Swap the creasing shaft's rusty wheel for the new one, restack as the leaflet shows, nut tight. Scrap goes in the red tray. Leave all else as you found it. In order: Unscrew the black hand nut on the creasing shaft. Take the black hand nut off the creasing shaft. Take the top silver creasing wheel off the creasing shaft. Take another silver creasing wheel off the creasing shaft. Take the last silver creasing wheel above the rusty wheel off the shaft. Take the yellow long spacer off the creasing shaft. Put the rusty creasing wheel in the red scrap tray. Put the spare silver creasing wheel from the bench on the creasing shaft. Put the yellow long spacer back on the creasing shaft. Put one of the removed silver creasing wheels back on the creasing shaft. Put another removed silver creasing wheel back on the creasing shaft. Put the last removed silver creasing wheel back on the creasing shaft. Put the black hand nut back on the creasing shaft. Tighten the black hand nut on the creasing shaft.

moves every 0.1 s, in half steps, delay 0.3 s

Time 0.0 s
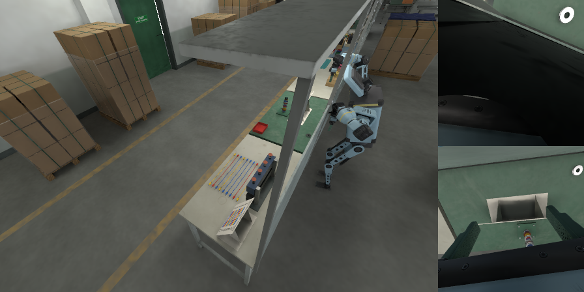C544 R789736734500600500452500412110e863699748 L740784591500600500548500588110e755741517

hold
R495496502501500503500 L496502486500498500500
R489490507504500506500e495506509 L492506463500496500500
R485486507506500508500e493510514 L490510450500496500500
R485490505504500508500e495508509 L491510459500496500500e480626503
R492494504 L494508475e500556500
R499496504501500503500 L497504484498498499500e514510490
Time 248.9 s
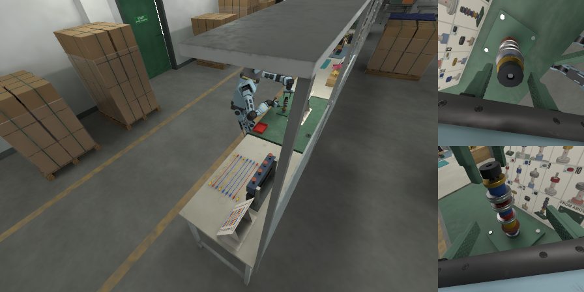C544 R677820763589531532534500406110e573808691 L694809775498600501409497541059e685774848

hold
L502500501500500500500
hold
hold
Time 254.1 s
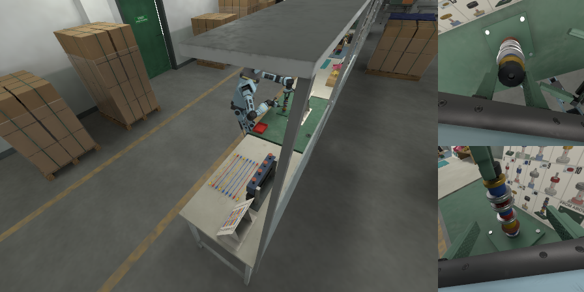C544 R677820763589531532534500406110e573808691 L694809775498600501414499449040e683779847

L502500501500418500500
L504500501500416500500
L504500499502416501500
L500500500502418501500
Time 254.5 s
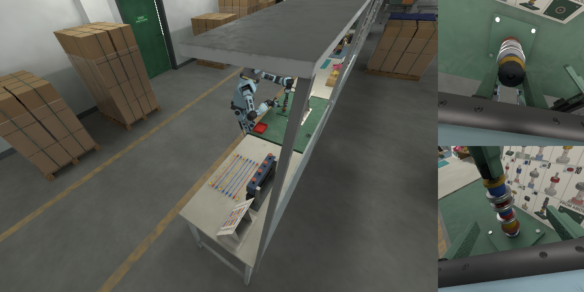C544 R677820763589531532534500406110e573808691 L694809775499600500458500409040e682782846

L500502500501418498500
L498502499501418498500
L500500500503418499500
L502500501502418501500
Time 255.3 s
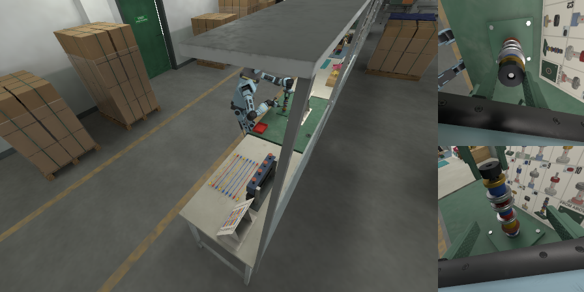C544 R677820763589531532534500406110e573808691 L694809775499600500564501423039e681784844

hold
hold
L500500500500500500500
hold
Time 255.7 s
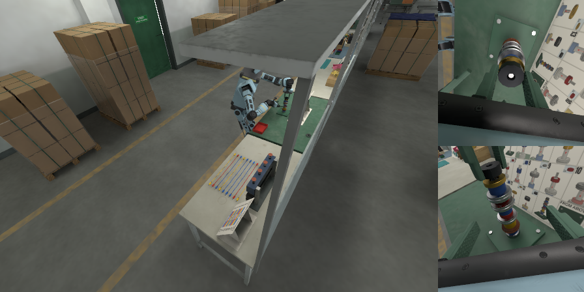C544 R677820763589531532534500406110e573808691 L694809775500600500585501447040e681784844

L500498500e503490503
Le505486504
L500500500e500502500
Le499504497
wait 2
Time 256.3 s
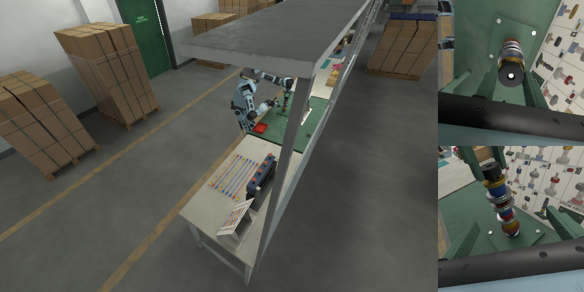C544 R677820763589531532534500406110e573808691 L694809775500600500585501447040e681783844

hold
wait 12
L500500500500500500519
hold
hold
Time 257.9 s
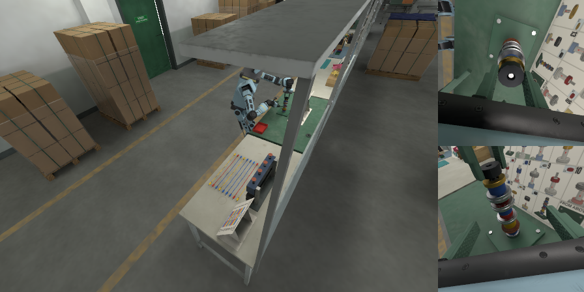C544 R677820763589531532534500406110e573808691 L694809775500600500585501447040e681783844

hold
hold
hold
hold
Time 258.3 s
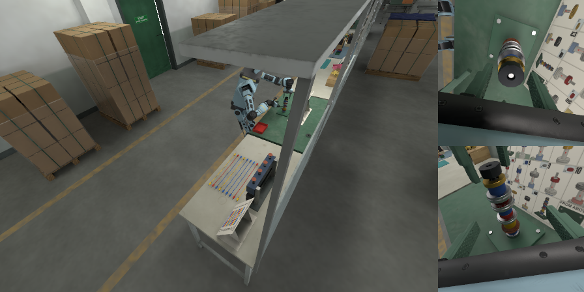C544 R677820763589531532534500406110e573808691 L694809775500600500585501447059e681783844

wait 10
L500500500500510500500
L500500500500534500500
L500500500500554500500
L502500501497560501500
L502500501497562501500
L502500501500562500500
L500498500500562500500
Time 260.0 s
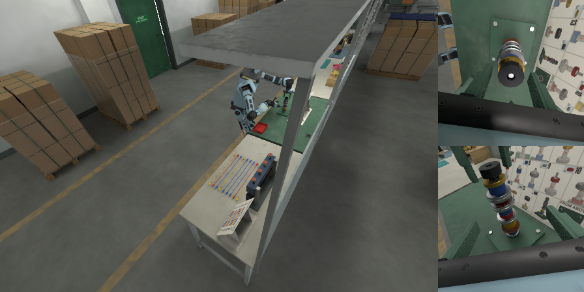C544 R677820763589531532534500406110e573808691 L694809775500600500567501426059e682782845

L500500500499562502500
L498500499499562502500
L499500502498562499500
L499500502498562499500
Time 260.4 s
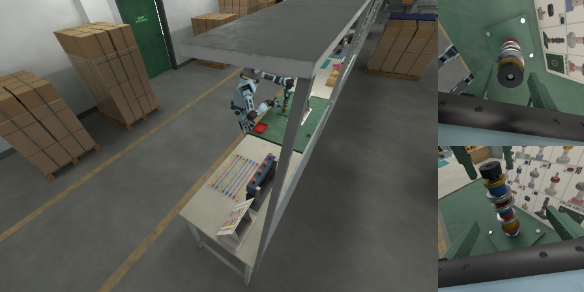C544 R677820763589531532534500406110e573808691 L695809775499600500527500404059e683781846

L500500500499562502500
L500500500499562502500
L500500500500562500500
L500500500500562500500
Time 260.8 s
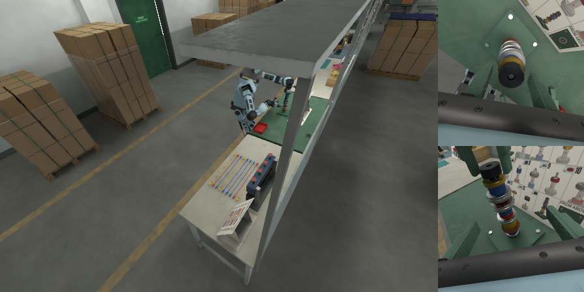C544 R677820763589531532534500406110e573808691 L694809775499600499481499402059e683779847

L498498499499562502500
L500500500497562501500
L500500500498562499500
L500500500500562500500
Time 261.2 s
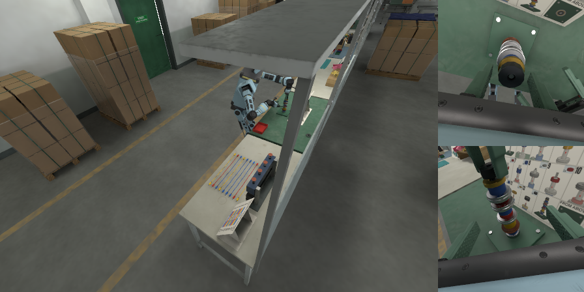C544 R677820763589531532534500406110e573808691 L694809775498600500439499421059e684778847

L500500500499562502500
L500500500499562502500
L500500500498562499500
L500500500498562499500
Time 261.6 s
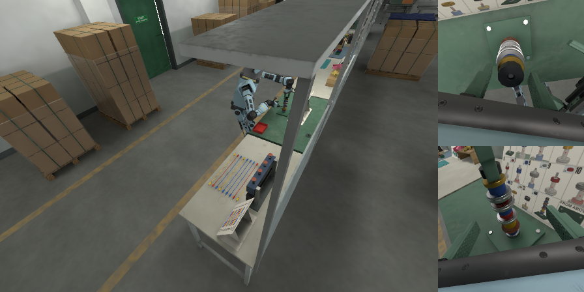C544 R677820763589531532534500406110e573808691 L694809775497600500410498457059e684776848

L500500500500562500500
L500500500500562500500
L500500500499562502500
L500500500499562502500
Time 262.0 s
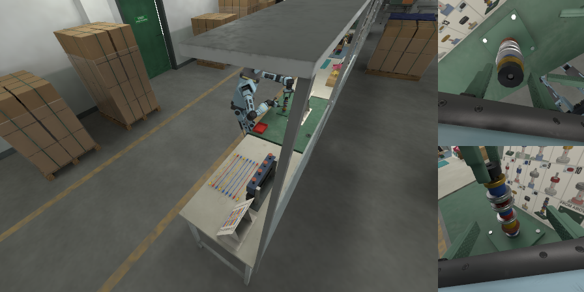C544 R677820763589531532534500406110e573808691 L694809775497600501400497502059e684775848

L500500500497552501500
L500500500498530499500
hold
hold
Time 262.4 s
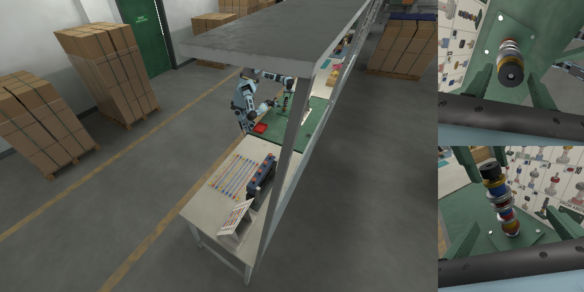C544 R677820763589531532534500406110e573808691 L694809775497600502411496546059e685774848

hold
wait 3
L500500500500500500497
hold
L500500500500500500497
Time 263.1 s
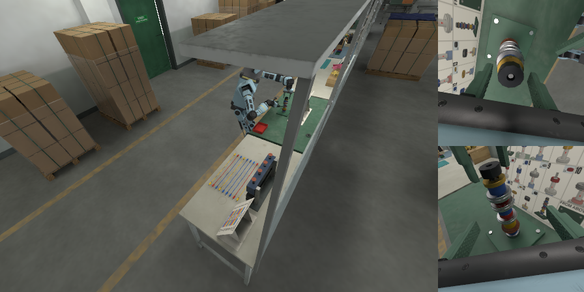C544 R677820763589531532534500406110e573808691 L695809775497600501415497553059e685774848

hold
L500500500500500500497
hold
L500500500500500500497
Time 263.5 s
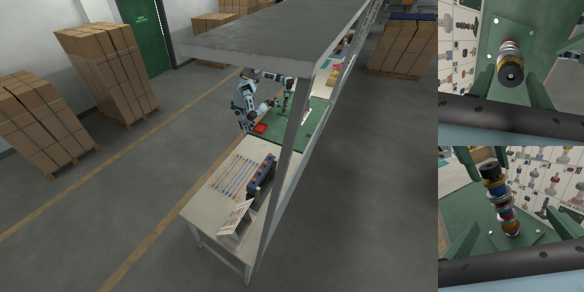C544 R677820763589531532534500406110e573808691 L695809775497600501415497553053e685774848

hold
L500500500500500500497
hold
L500500500500500500497
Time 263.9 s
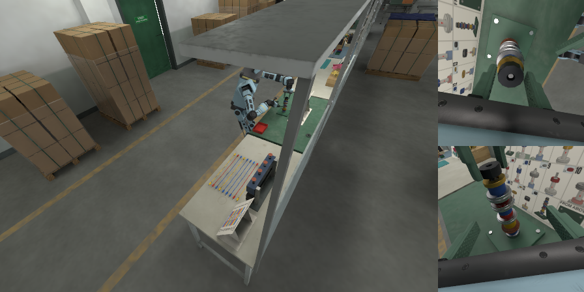C544 R677820763589531532534500406110e573808691 L695809775497600501415497553047e685774848

hold
L500500500500500500497
hold
L500500500500500500497
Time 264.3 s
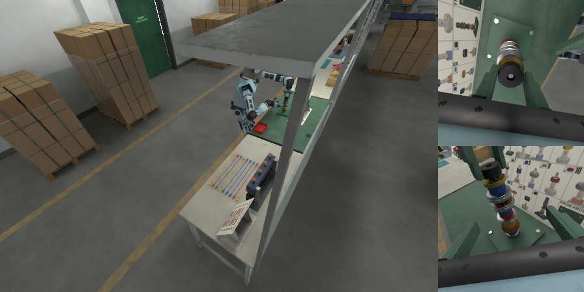C544 R677820763589531532534500406110e573808691 L695809775497600501415497553041e685774848

hold
L500500500500500500497
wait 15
L500500500502488501500
L500500500502456501500
L500500500500430500500
L499500502502420501500
L498500499502418501497
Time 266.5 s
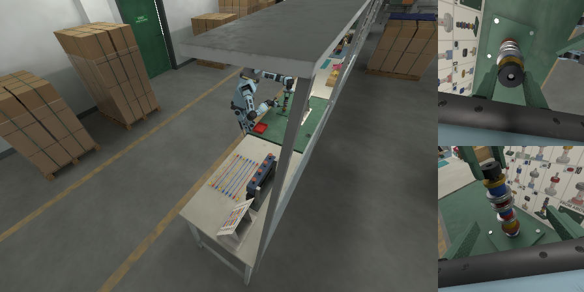C544 R677820763589531532534500406110e573808691 L695809775497600501412497547040e684775848

L500500500503418499500
L500500500503418499500
L498500499502418501500
L498500499502418501500
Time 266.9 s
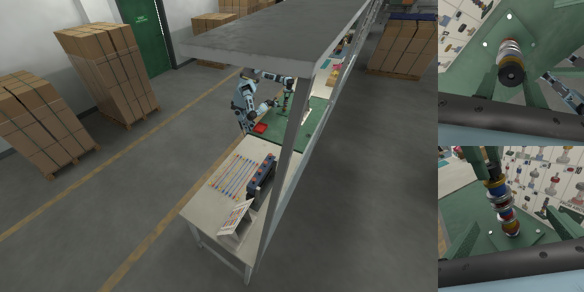C544 R677820763589531532534500406110e573808691 L695809775497600500401497490040e684777848

L498500499500418500500
L498500499500418500500
L500500500499418502500
L502500501499418502500
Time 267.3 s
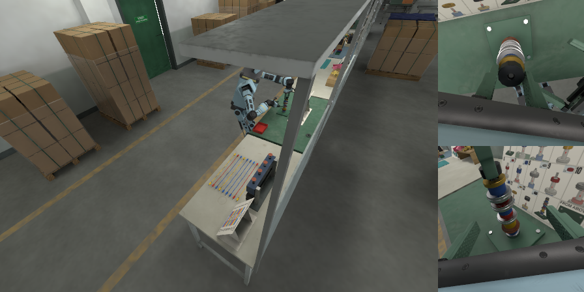C544 R677820763589531532534500406110e573808691 L694809775499600501423499436039e683780847

L501500503500418500500
L502500501502418501500
L500500500502418501500
L500500500501416498500
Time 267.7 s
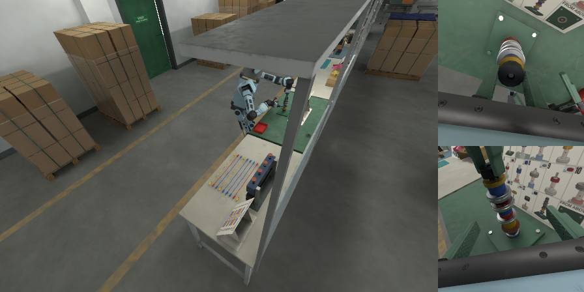C544 R677820763589531532534500406110e573808691 L694809775498600499472499404039e682783846

L502500501501418498500
L502500501503418499497
L500500500503418499500
L499500497503418499500
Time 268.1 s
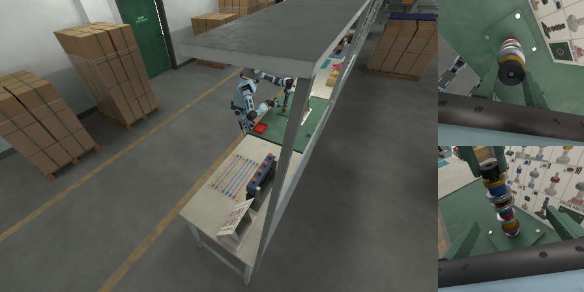C544 R677820763589531532534500406110e573808691 L694809775499600499531500405039e681785844

L498498499502430501500
L498498499500460500500
hold
hold
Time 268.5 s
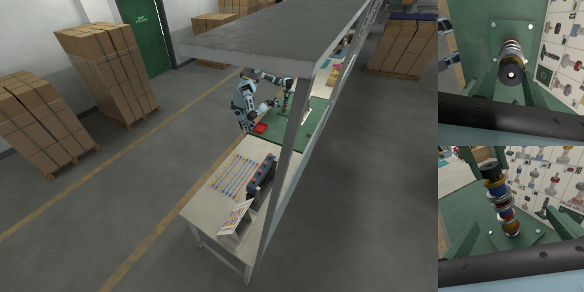C544 R677820763589531532534500406110e573808691 L694809774500600501578501438040e681784844

L500500500500500500500
hold
L500498500
Le505492504
L498496499
L500500500
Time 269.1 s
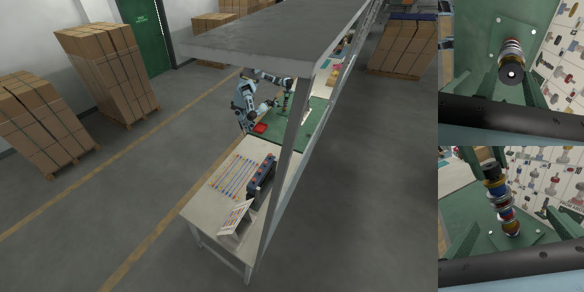C544 R677820763589531532534500406110e573808691 L694809774500600500585500447040e681784844

hold
hold
hold
hold
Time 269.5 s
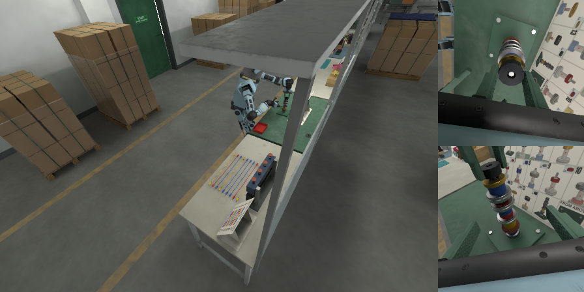C544 R677820763589531532534500406110e573808691 L694809774500600500584500447040e681783844

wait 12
L500500500500500500519
hold
hold
hold
hold
hold
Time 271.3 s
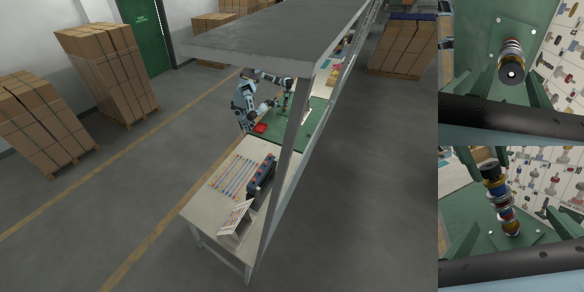C544 R677820763589531532534500406110e573808691 L694809774500600500584500446059e681783844

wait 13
L500500500501500503500e503490503
Le505486504
hold
hold
hold
L500500500500504500500
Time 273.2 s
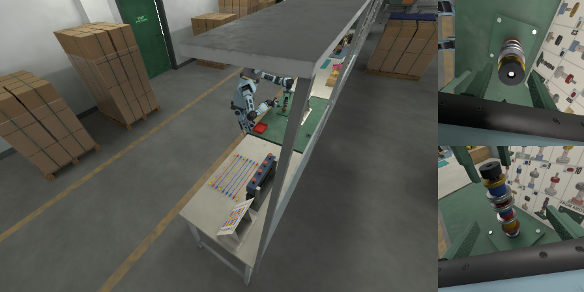C544 R677820763589531532534500406110e573808691 L694808774499600501584501446059e682781845

L499500502500526500500
L499500502499550502500
L500500500499560502500
L500500500500562500500
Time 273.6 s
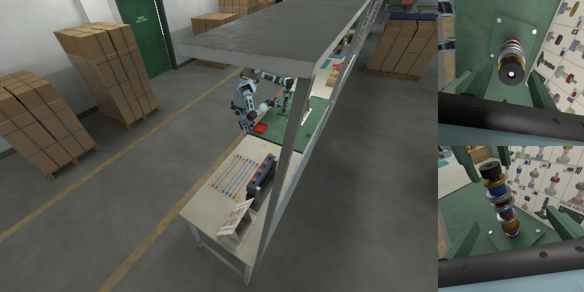C544 R677820763589531532534500406110e573808691 L694809774499600501580501440059e682781845

L502500501500562500500
L502498501499562502500
L500500500499562502500
L500500500498562499500
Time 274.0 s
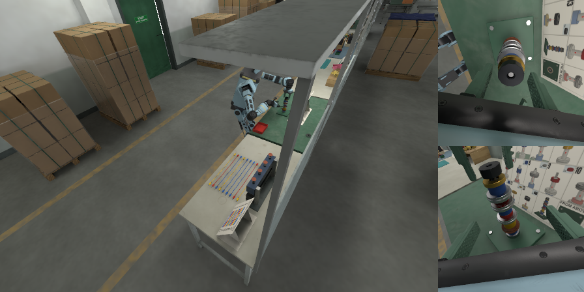C544 R677820763589531532534500406110e573808691 L694809775499600501545502411059e683779846

L500500500498562499500
L499500502499562502500
L499500502499562502500
L502500501498562499500
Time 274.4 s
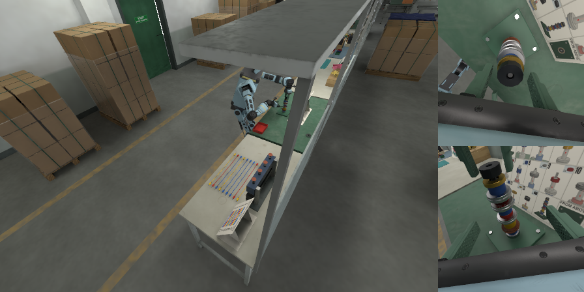C544 R677820763589531532534500406110e573808691 L694809775499600501501501400059e683778846

L500500500498562499500
L500500500499562502500
L500500500499562502500
L500500500500562500500
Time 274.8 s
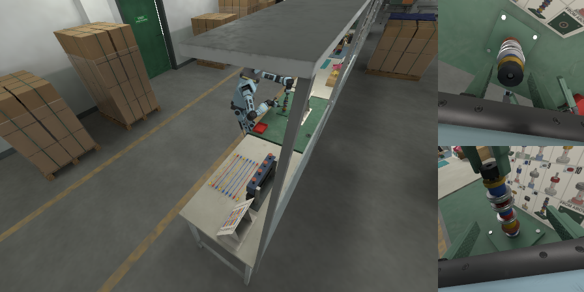C544 R677820763589531532534500406110e573808691 L694809775499600501456500410059e684777847

L500500500500562500500
L498500499500562500500
L498500499497562501500
L500498500497562501500
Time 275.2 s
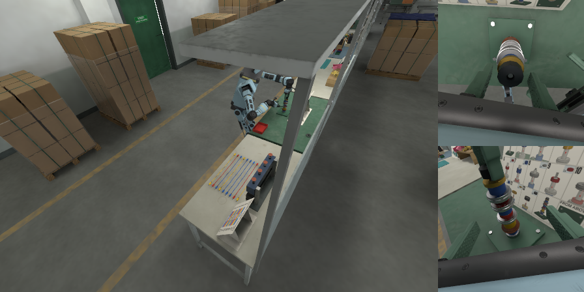C544 R677820763589531532534500406110e573808691 L694809775498600501420499440059e684776847

L502500501500562500500
L500500500500562500500
L499500497499562502500
L500500500499562502500
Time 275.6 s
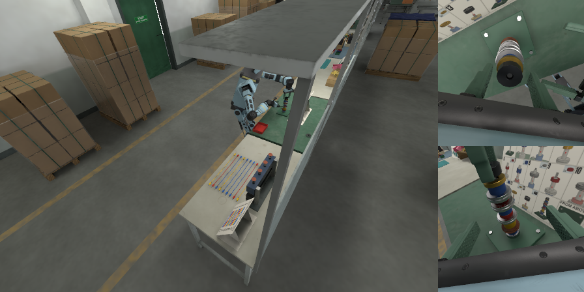C544 R677820763589531532534500406110e573808691 L694808775498600501402499482059e685775848

L500500500498562499500
L502500501498562499500
L502500501500558500500
L500500500500536500500
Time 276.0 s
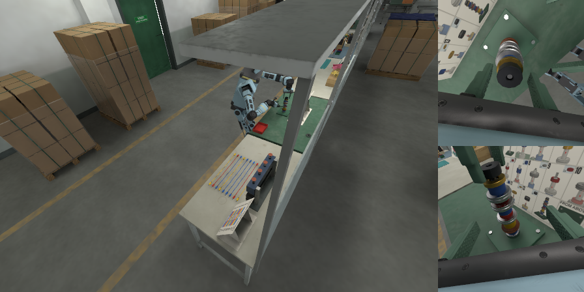C544 R677820763589531532534500406110e573808691 L694809775498600501404498528059e685774848

hold
L499500502500502500500
hold
hold
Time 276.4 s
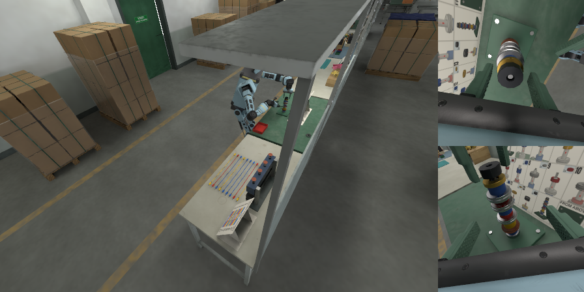C544 R677820763589531532534500406110e573808691 L694808775499600501415498553059e685773848

hold
hold
L500500500500500500497
hold
L500500500500500500497
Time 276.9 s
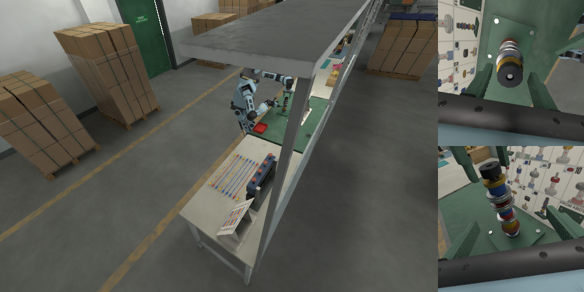C544 R677820763589531532534500406110e573808691 L694808775499600501416498554059e685773848

hold
L500500500500500500497
hold
L500500500500500500497
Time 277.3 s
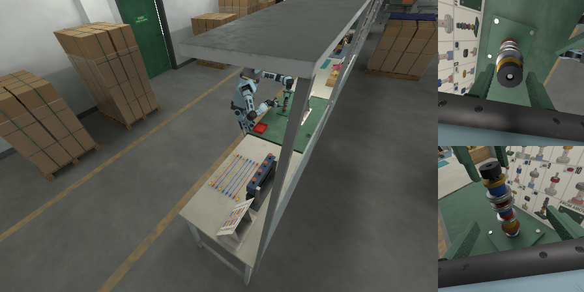C544 R677820763589531532534500406110e573808691 L694808775499600501416498554053e685773848

hold
L500500500500500500497
hold
L500500500500500500497
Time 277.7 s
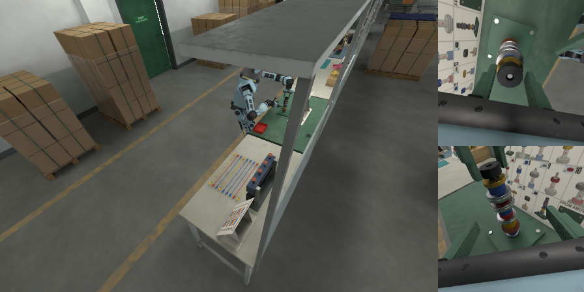C544 R677820763589531532534500406110e573808691 L694808775499600501416498554047e685773848

hold
L500500500500500500497
hold
L500500500500500500497
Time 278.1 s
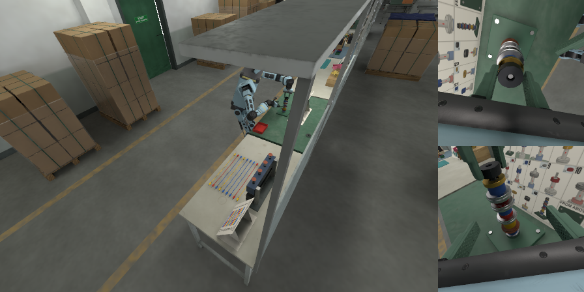C544 R677820763589531532534500406110e573808691 L694809775499600501416498554041e685773848

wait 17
L499500502500482500500
L499500502500450500500
L499500502502428501500
L499500502504420501497
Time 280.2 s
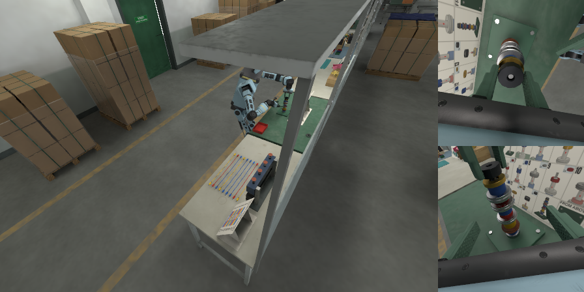C544 R677820763589531532534500406110e573808691 L695809775499600501415499552040e685773848

L499500502502418501497
L498500499502418501500
L498500499502418501500
L498500499502418501500
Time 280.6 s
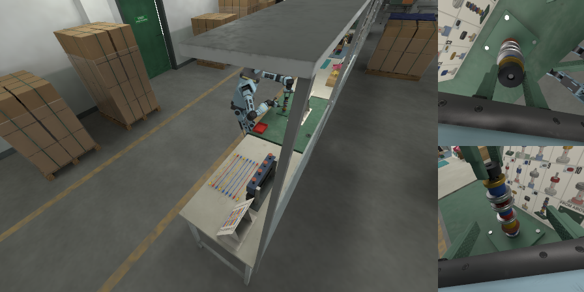C544 R677820763589531532534500406110e573808691 L695808775499600501400499504040e684775848

L500500500502416501500
L500500500500416500500
L500500500500418500500
L498498499500420500497
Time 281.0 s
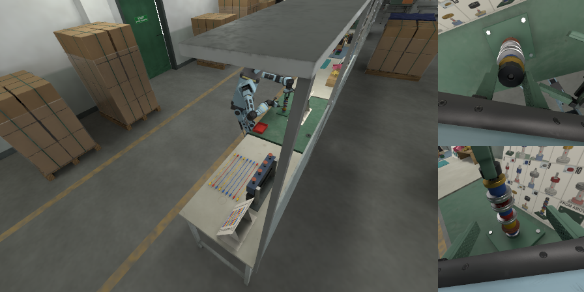C544 R677820763589531532534500406110e573808691 L695808775499600501415500447040e683778846

L500498500502418501500
L500498500503418499500
L500500500501418498500
L502500501501416498500
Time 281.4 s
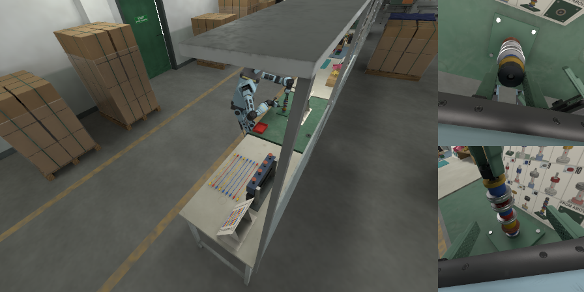C544 R677820763589531532534500406110e573808691 L695808775498600501460500408040e682781845

L500500500502418501500
L502500501503418499500
L500500500500530500500
hold
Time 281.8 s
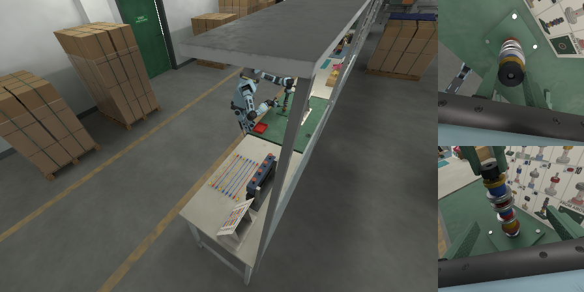C544 R677820763589531532534500406110e573808691 L695808775498600500519501402039e681783844

hold
hold
hold
L500500500500500500519
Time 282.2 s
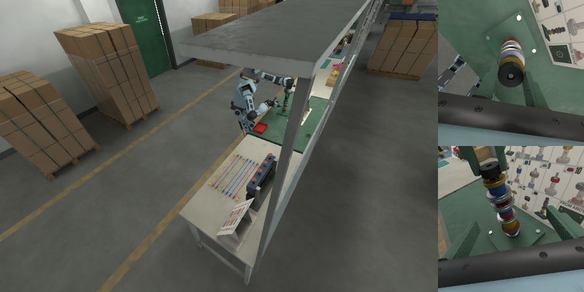C544 R677820763589531532534500406110e573808691 L695808775498600501514501401040e682782845

hold
hold
hold
hold
